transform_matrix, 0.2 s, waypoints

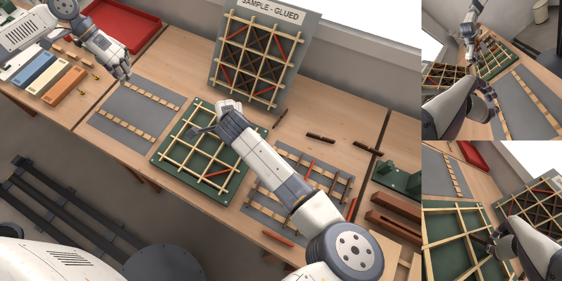R 613 10 42, 11 2 -99, 77 63 10, 0, tips 15 38 124, 16 54 125, 7 44 66, -9 40 59, -20 38 54. L 550 349 138, 0 0 -100, -2 100 0, 17, tips 15 -31 124, 24 -62 125, 6 -62 125, -10 -40 66, -21 -39 59. Camera 262 -196 740, 36 27 -89, 52 -85 -5
right matrix: -0.626 0.772 0.110 0.613 0.778 0.627 0.022 0.010 -0.052 0.099 -0.994 0.042; gripper: 0.000; thumb: 0.015 0.038 0.124; index: 0.016 0.054 0.125; middle: 0.007 0.044 0.066; ring: -0.009 0.040 0.059; little: -0.020 0.038 0.054
left matrix: -1.000 -0.017 -0.001 0.550 -0.017 1.000 -0.004 0.349 0.001 -0.004 -1.000 0.138; gripper: 0.017; thumb: 0.015 -0.031 0.124; index: 0.024 -0.062 0.125; middle: 0.006 -0.062 0.125; ring: -0.010 -0.040 0.066; little: -0.021 -0.039 0.059

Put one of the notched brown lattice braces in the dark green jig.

right matrix: -0.627 0.774 0.093 0.614 0.779 0.627 0.033 0.009 -0.033 0.093 -0.995 0.041; thumb: 0.016 0.048 0.120; index: 0.018 0.044 0.121; middle: 0.006 0.044 0.066; ring: -0.010 0.040 0.059
left gripper: 0.016; index: 0.024 -0.063 0.125
